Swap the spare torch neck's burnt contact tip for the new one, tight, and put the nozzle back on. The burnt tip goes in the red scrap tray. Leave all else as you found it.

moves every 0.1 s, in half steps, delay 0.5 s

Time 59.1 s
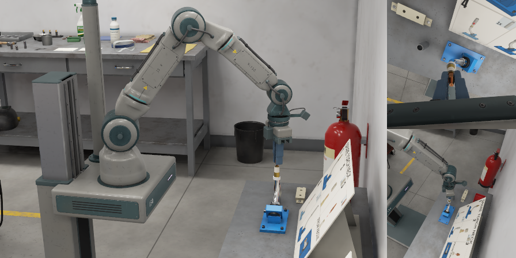C519 R566688711500600500526500403011e498574707

R500504500500590500500
R500504500500608500500
R500504500500608500500
R498504500500610500500
R498504502500610500500
R498504502502610500500e500508538
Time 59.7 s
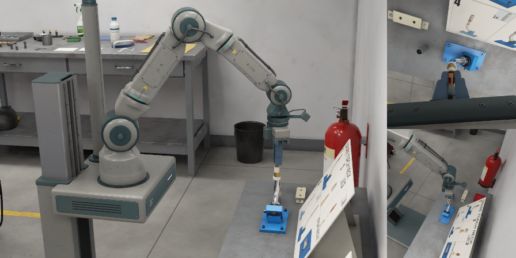C519 R566688711500600500494500400011e498574709

R498504502502610500500
R501504504500610500500
R501504504500610500500
R501504504502610500500
R501504504502610500500
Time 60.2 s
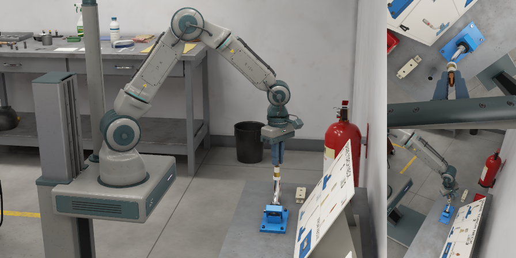C519 R566688711500600500419500442011e497575716

R501504504500610500500
R503504504500602500510
R503504504502566500508
hold
hold
